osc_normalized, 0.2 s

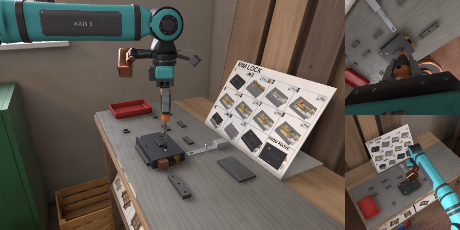R 718 -79 208, 1 0 -100, -39 -92 0, 33. Camera 464 -708 478, 37 84 -41, 92 -40 0

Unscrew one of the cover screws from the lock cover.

[0.002, 0.006, 0.012, 0.000, 0.000, 0.000, 0.58]
